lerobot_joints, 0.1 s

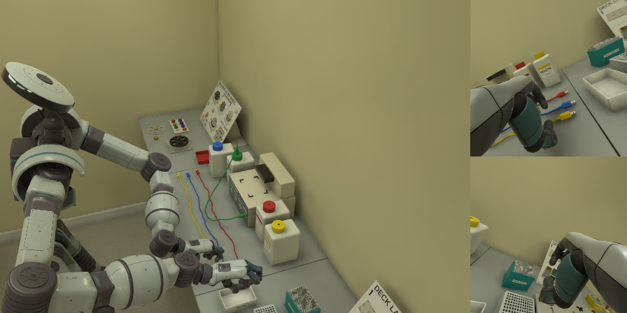R joints 78 99 -89 115 -3 -30 99, 599 -636 237, 52 -13 -84, 81 -22 54, 16, tips 24 32 133, 26 84 135, 9 54 93. L joints 69 -6 -99 91 1 -99 108, 545 -336 41, 35 -8 -93, -93 -13 -34, 16, tips 24 -33 133, 26 -83 135, 9 -55 93. Torso joints 549. Base. Camera 250 -1488 1394, 27 78 -56, 95 -33 0
{"right_j1.pos": 77.8, "right_j2.pos": 99.2, "right_j3.pos": -89.2, "right_j4.pos": 115.3, "right_j5.pos": -3.2, "right_j6.pos": -29.9, "right_j7.pos": 98.9, "right_grip.pos": 14, "right_thumb_x.pos": 24.2, "right_thumb_y.pos": 32.5, "right_thumb_z.pos": 133.5, "right_index_x.pos": 25.7, "right_index_y.pos": 83.6, "right_index_z.pos": 135.3, "right_middle_x.pos": 8.7, "right_middle_y.pos": 54.4, "right_middle_z.pos": 93.0, "left_j1.pos": 68.7, "left_j2.pos": -6.4, "left_j3.pos": -99.3, "left_j4.pos": 91.2, "left_j5.pos": 1.2, "left_j6.pos": -98.5, "left_j7.pos": 108.2, "left_grip.pos": 13, "left_thumb_x.pos": 23.8, "left_thumb_y.pos": -32.6, "left_thumb_z.pos": 133.2, "left_index_x.pos": 25.7, "left_index_y.pos": -83.4, "left_index_z.pos": 135.2, "left_middle_x.pos": 8.7, "left_middle_y.pos": -54.6, "left_middle_z.pos": 93.0, "t1.pos": 549.4, "forward.pos": 0.0, "left.pos": 0.0, "turn_left.pos": 0.0}

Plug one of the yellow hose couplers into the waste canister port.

{"right_j1.pos": 77.9, "right_j2.pos": 99.2, "right_j3.pos": -89.2, "right_j4.pos": 115.3, "right_j5.pos": -3.1, "right_j6.pos": -29.9, "right_j7.pos": 98.9, "right_grip.pos": 14, "right_thumb_x.pos": 24.1, "right_thumb_y.pos": 32.3, "right_thumb_z.pos": 133.6, "right_index_x.pos": 25.7, "right_index_y.pos": 84.1, "right_index_z.pos": 135.0, "right_middle_x.pos": 8.7, "right_middle_y.pos": 54.4, "right_middle_z.pos": 92.8, "left_j1.pos": 67.1, "left_j2.pos": -6.1, "left_j3.pos": -96.4, "left_j4.pos": 90.4, "left_j5.pos": 2.1, "left_j6.pos": -96.7, "left_j7.pos": 104.6, "left_grip.pos": 14, "left_thumb_x.pos": 23.9, "left_thumb_y.pos": -32.9, "left_thumb_z.pos": 133.2, "left_index_x.pos": 24.9, "left_index_y.pos": -83.4, "left_index_z.pos": 135.1, "left_middle_x.pos": 8.7, "left_middle_y.pos": -54.6, "left_middle_z.pos": 93.1, "t1.pos": 549.3, "forward.pos": 0.0, "left.pos": 0.0, "turn_left.pos": 0.0}
